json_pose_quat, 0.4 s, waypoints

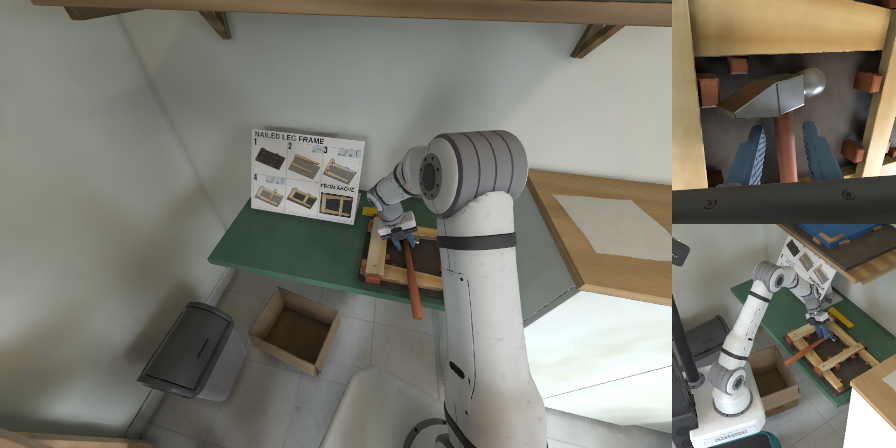R 543 232 869, 16 -43 -89, 39 -80 45, 33. Base. Head 29 47. Camera -6 189 1508, 60 33 -73, 49 -87 0
{"arm": {"position": [0.543, 0.232, 0.869], "rotation": [0.232, 0.949, 0.213, 0.030], "gripper": 0.033}, "base": [0.000, 0.000, 0.000], "head": [0.507, 0.821]}

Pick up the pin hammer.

{"arm": {"position": [0.544, 0.224, 0.857], "rotation": [0.229, 0.950, 0.211, 0.032]}, "head": [0.509, 0.821]}
